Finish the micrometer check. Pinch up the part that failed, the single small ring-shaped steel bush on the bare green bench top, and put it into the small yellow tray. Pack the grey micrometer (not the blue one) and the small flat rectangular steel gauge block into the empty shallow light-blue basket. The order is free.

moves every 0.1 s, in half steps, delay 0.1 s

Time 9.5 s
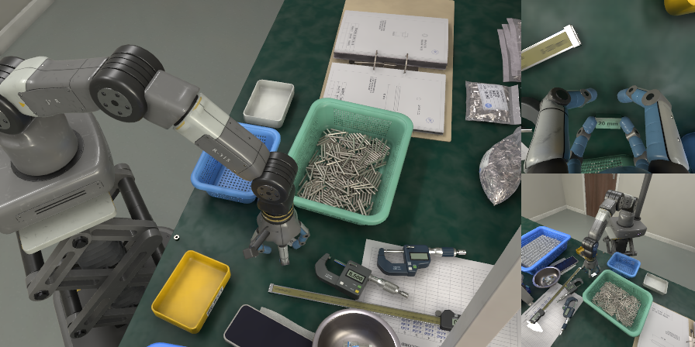C551 R494711372500600500484500599046t500472622i525500621m500532623r469500623e440614389

R498460499
R498452499
R497450501
R496456503
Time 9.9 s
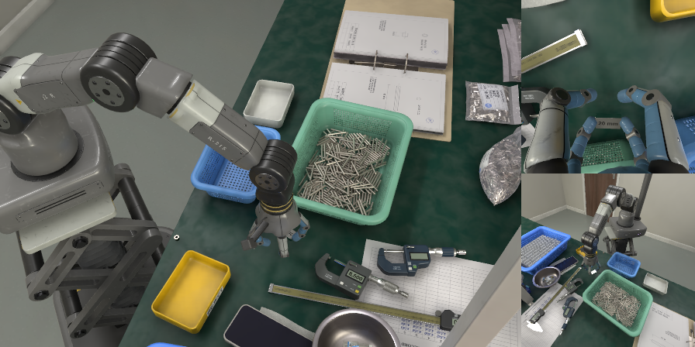C551 R494701372500600500484500599046t500472622i525500621m500532623r469500623e438608390

R497472501
hold
hold
hold
R487472509500504500500
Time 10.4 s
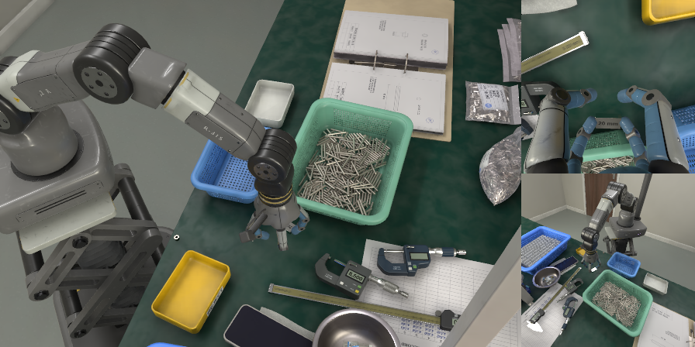C551 R494698372500600500484500599046t500472622i525500621m500532623r469500623e438606390

R474448523500510500500
R456442541498516499500
R443450555500522500500
R434466566500526500500
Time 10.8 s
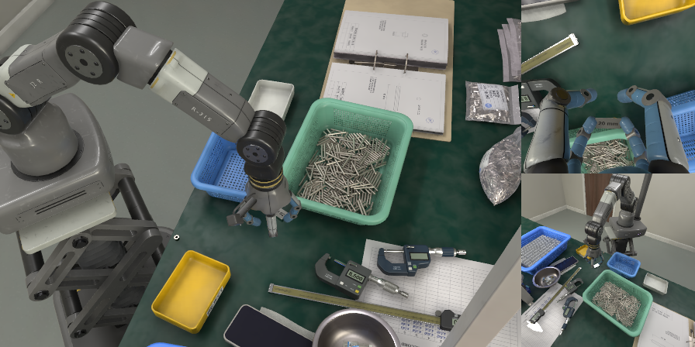C551 R487689379500600499493501600046t500472622i525500621m500532623r469500623e430592396

R426484571502528501500
R424494572502530501500
R426500571502530501500
R429506571502528501500
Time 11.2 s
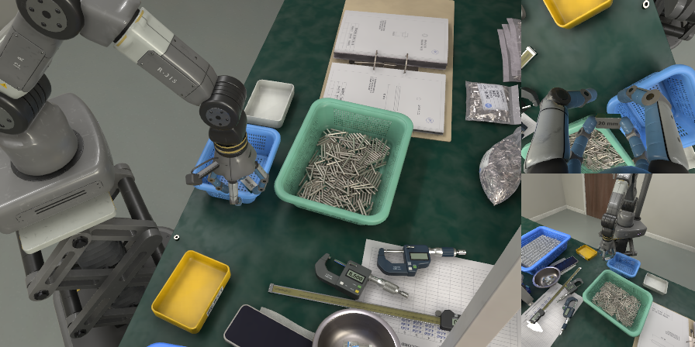C551 R470686396501600500517500598046t500472622i525500621m500532623r469500623e420581404

R432510565502526501500
R444514553502522501500
R458514538502516501500
R477508520502508501500
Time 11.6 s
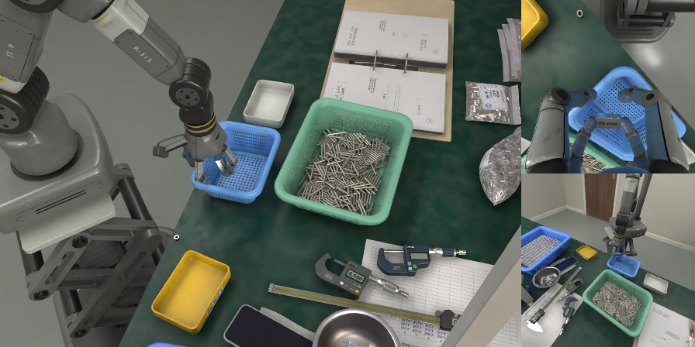C551 R458689408501600500532500595046t500472622i525500621m500532623r469500623e416578409

hold
R498498499
R499498497500500500500
hold
hold
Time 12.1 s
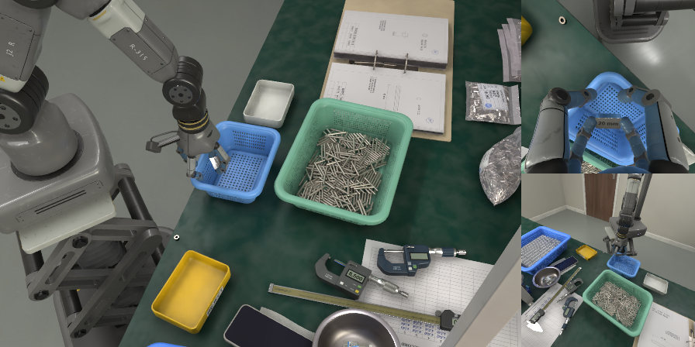C551 R457689409500600500534500594046t500472622i525500621m500532623r469500623e416577409

R497520501
R495542502
R495552502
R497554501500500500500
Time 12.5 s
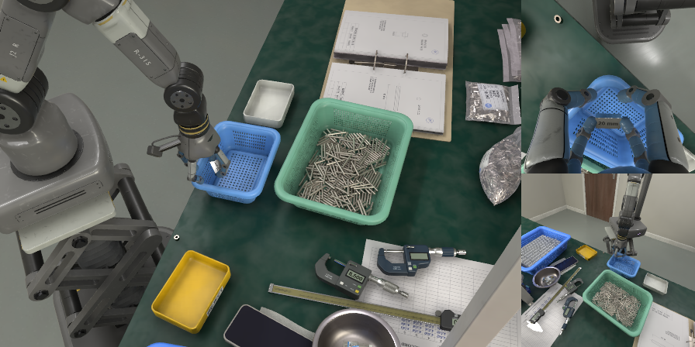C551 R456695409500600500534500594046t500472621i524500620m500532623r469500623e420580410

R500498500500500500500
R505490504i507500504
hold
R498502499
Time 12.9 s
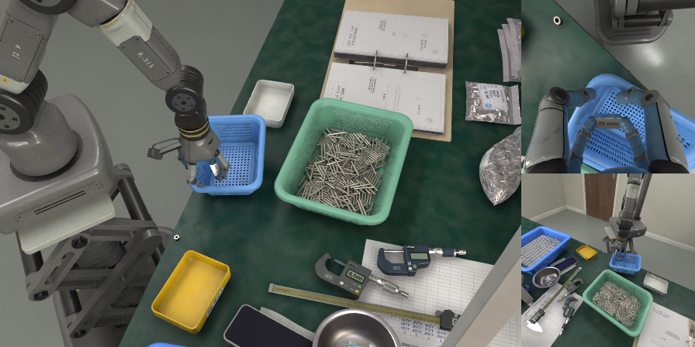C551 R456695409500600498535502594047t500472621i524500621m500532623r469500623e420580410

hold
hold
R498498499
hold
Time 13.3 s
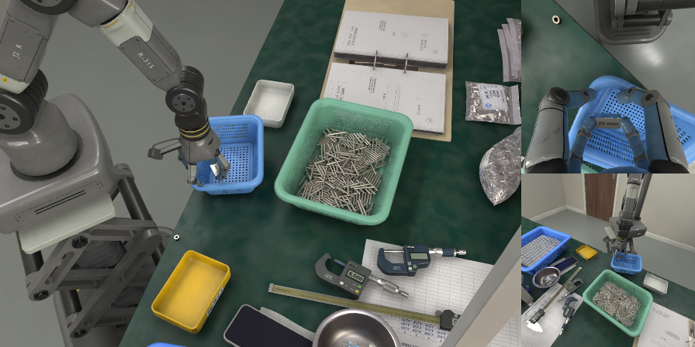C551 R456695409500600499535501594046t500472621i524500621m500532623r469500623e419580410

R499496497
R499494497
R499490497i501500500
R499488497
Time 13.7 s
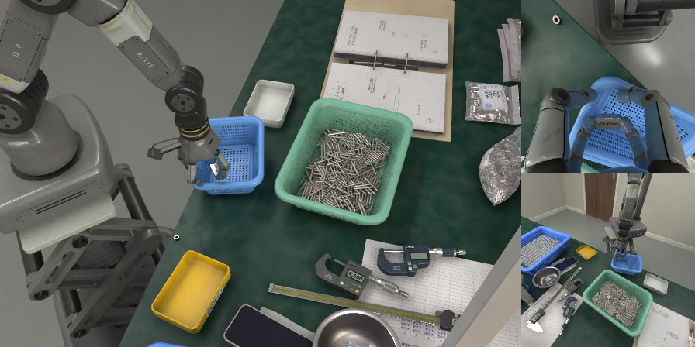C551 R456694409500600499535501594046t500473621i525500621m500532623r469500623e419580410

R500484500
R503478504500504500500
R505474509500510500500
R512482517501516498500
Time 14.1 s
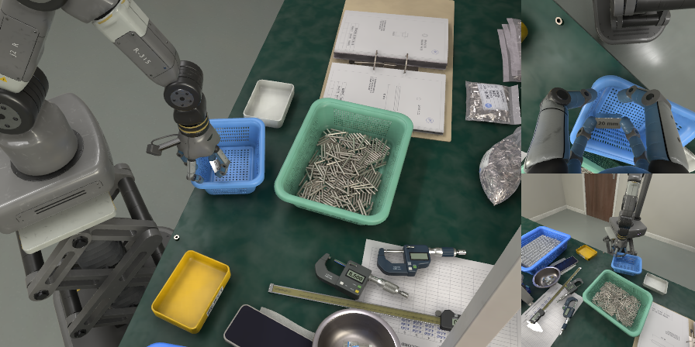C551 R457690410500600499538501593046t500472621i525500621m500532623r469500623e416578410

R518492526501524498500
R522498533502530501500
R522498533502530501500
R520498527503528499500
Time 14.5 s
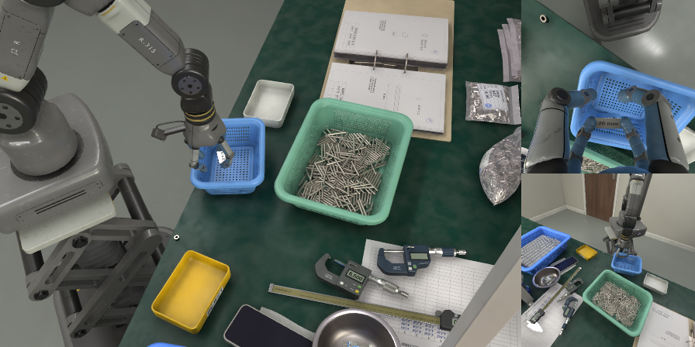C551 R461690416500600500554500584046t500472621i525500621m500532623r469500623e418579413

R518496524501524498500
R514496518501518498500
R507498512503512499500
R504498506
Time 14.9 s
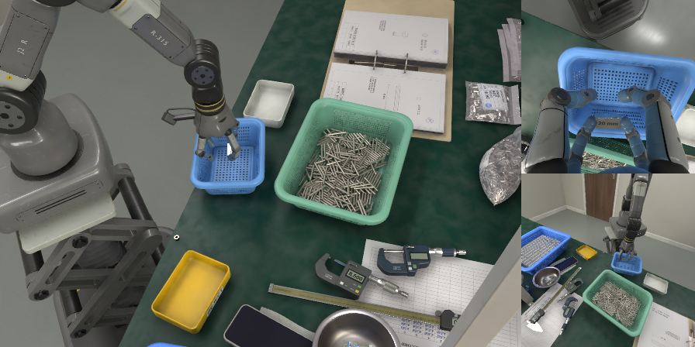C551 R465689421501600500567500575046t500472621i525500621m500532623r469500623e420581415

R500498500500502500500
hold
hold
R499524497
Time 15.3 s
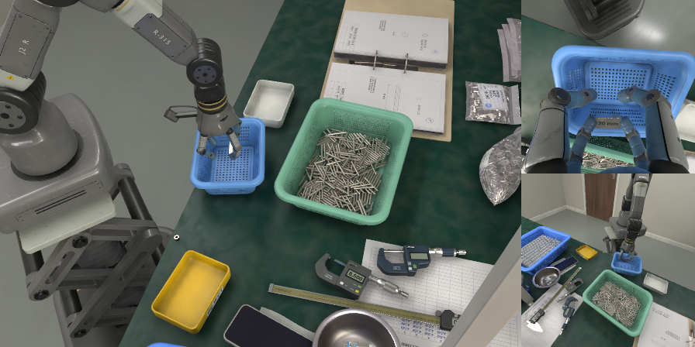C551 R465689421500600500568500573046t500472621i525500621m500532623r469500623e420581415

R500552496
R501568494
R501570494
R500556496
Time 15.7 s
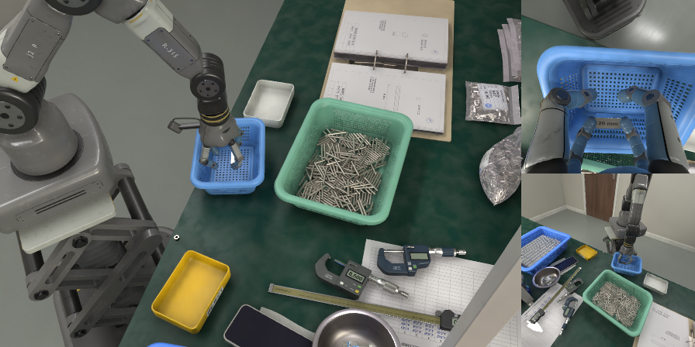C551 R465701421500600500568500573046t500472621i525500621m500532623r469500623e428588416

R499540497
R498528499
R498518499
R498508499
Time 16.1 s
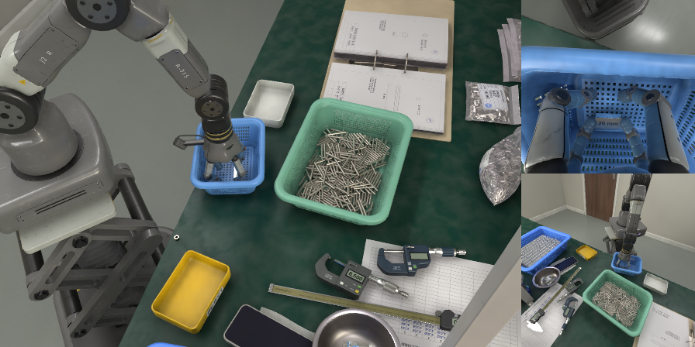C551 R465710420500600500568500573046t500472621i525500621m500532623r469500623e433593416

hold
hold
Rt500499501i501500501m500494499r505500499
Rt500496501i505500501m500499500r501500500
Rt500492501i510500501m500504500r495500500
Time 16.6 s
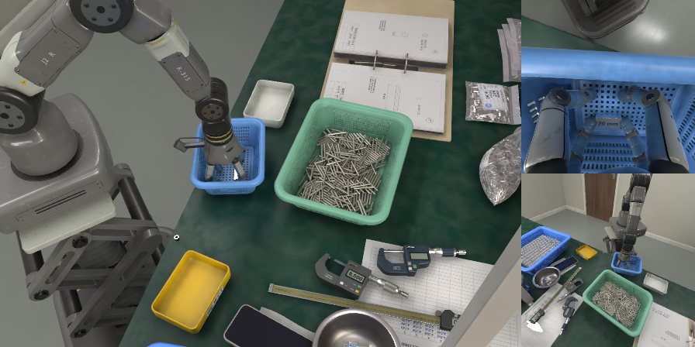C551 R465711420501600500568499573048t500471622i527500622m500532623r469500623e433593416

Rt500492501i511500501m500505500r494500500
R501498498i508500501m500505501r494500501
hold
R498498499m500501500r498500500
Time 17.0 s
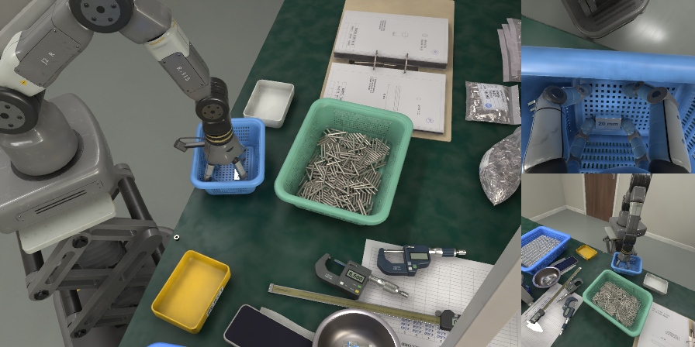C551 R465711420500600500568499573061t500463623i536500623m500537623r463500623e433593416

Ri503500501r499500500
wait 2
R498484499
R498466499i502500500
R498448499i500500499
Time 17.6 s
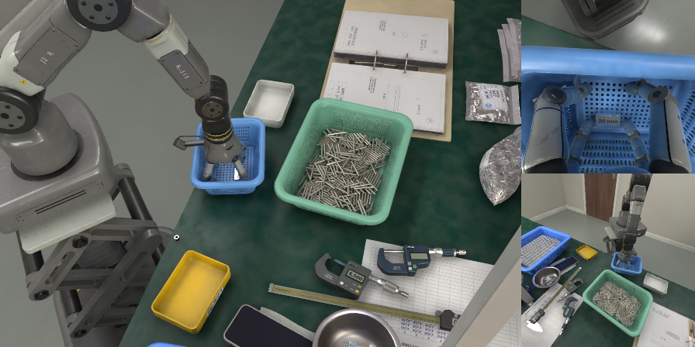C551 R465707420500600500568499573060t500463623i538500624m500537623r462500623e431591416

R499442497
R499460497i499500500
hold
R500498500
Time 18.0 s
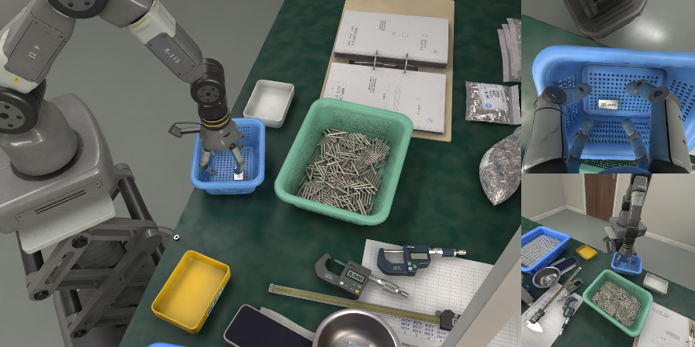C551 R465699420501600500568499573060t500463623i538500623m500537623r462500623e426586415

hold
hold
hold
R498478499t500512500i488500500m500488500r512500500
R497456496
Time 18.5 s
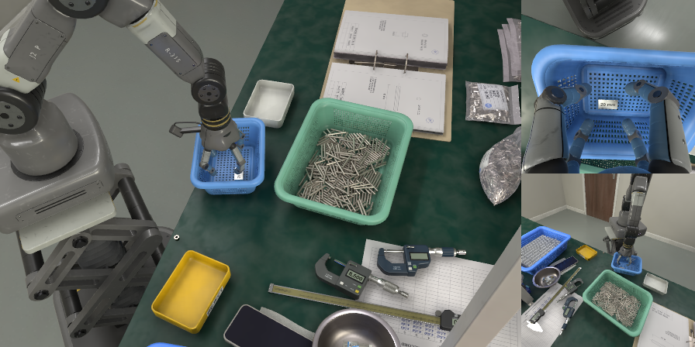C551 R465698421500600500568499573056t500466623i535500623m500535623r465500623e425585415

R491442487500502500500t500512500i488500500m500488500r512500500
R481442471500508500500t500511500i487500500m500488500r513500500
R465462448500514500500t500503499i495500499m500496499r505500499
R453486427500520500500t500506497i490500496m500491496r510500496
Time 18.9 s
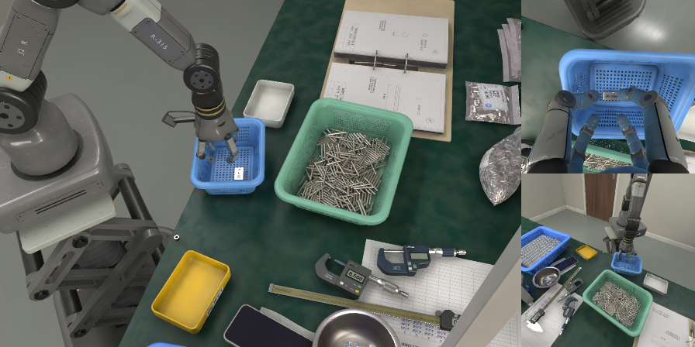C551 R462688416501600500571499570029t500480623i522500624m500522623r478500624e416578412

R446502417499522502500t500501499i498500499m500498499r502500499
R447510415499524502500t500504499i494500498m500494498r506500498
R446518417500524500500t500504499i494500498m500494498r506500498
R447526420500522500500t500504499m500495498
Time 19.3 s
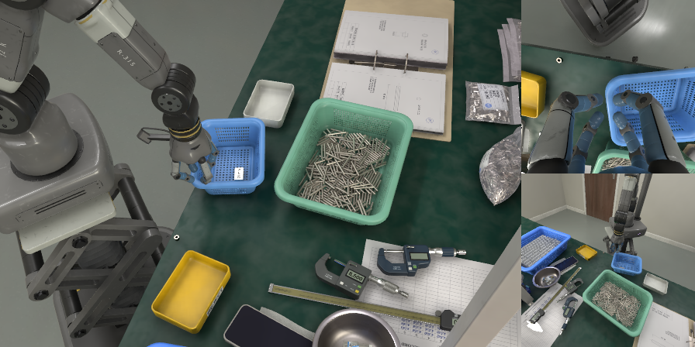C551 R450690396501600501583499556018t500484621i515500621m500515620r485500621e412576403

R453536427497520501500t500499502i502500503m500502503r498500503
R457544436497518501500t500498502i502500502m500502502r498500502
R467544449499514502500t500498502i504500503m500503503r496500503
R475536464500510500500i502500501r498500501
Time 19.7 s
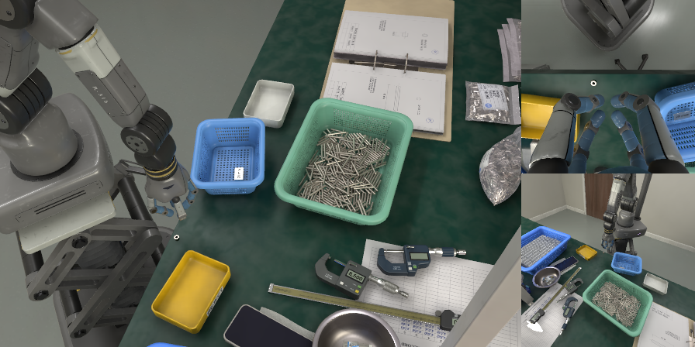C551 R441697384500600501589499545019t500483623i515500622m500516622r485500622e414579394

R487520481m500501501
hold
hold
R500498500
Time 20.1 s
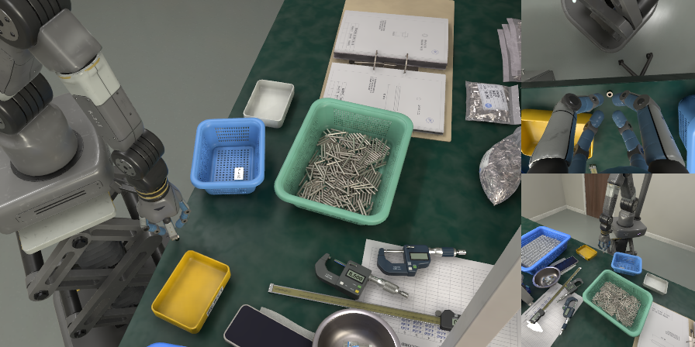C551 R439701380501600501591499542021t500483623i517500623m500517623r483500623e416581391

hold
hold
R500500500
R501500498
hold
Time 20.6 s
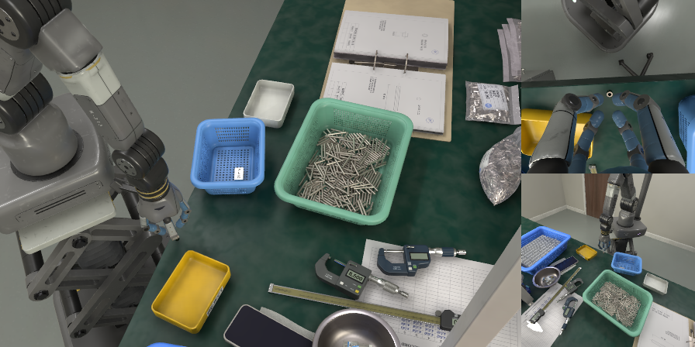C551 R439702380501600500591499542021t500483623i517500623m500517623r483500623e416581391

hold
hold
R501520503
R503540504
R503540504
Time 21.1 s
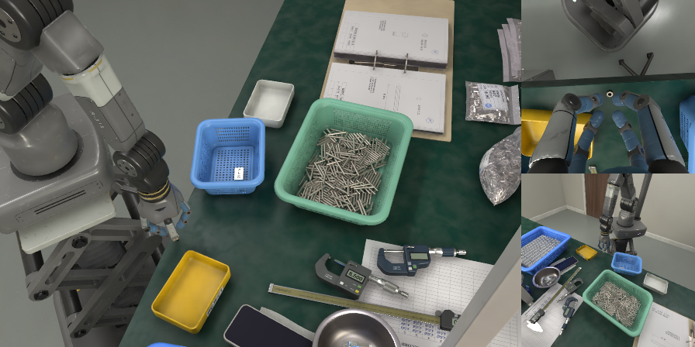C551 R439705380501600500591499542021t500483623i517500623m500517623r483500623e419584390

R500530500
R498520499
R498514499
R500508500
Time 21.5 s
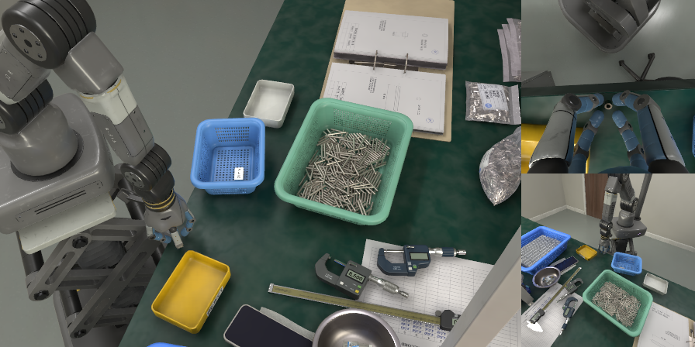C551 R439711381500600500591499542021t500483623i517500623m500517623r483500623e423588388

hold
hold
R500500500t500505500i495500500m500495500r505500500
R500498500
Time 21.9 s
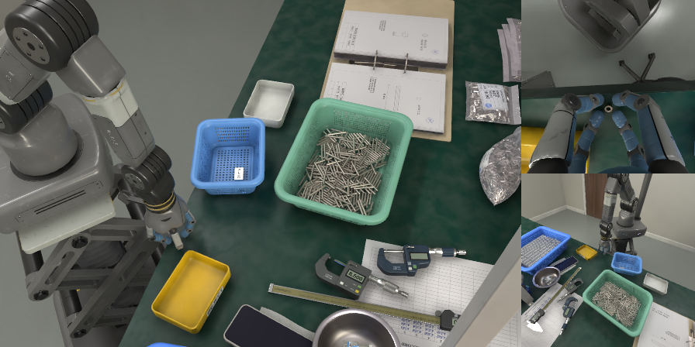C551 R439711381501600500591499542017t500485623i515500623m500515623r485500623e423588388

Rt500505500i495500500m500494500r505500500
Rt500501499i498500499m500497499r503500499
Rt500504498i494500497m500494497r506500497
hold
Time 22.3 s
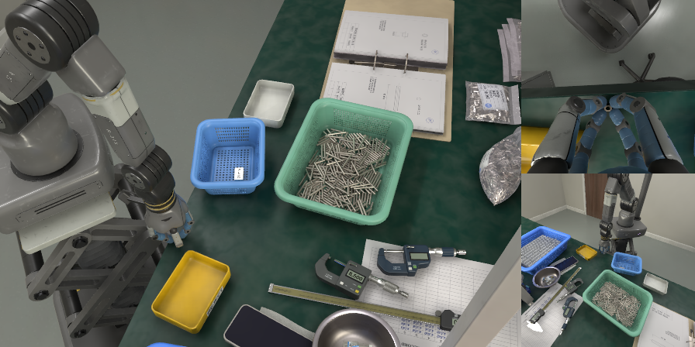C551 R440711381501600500591499542009t500489622i511500622m500511623r489500622e423588388

hold
R498488499
R498476499
R498464499
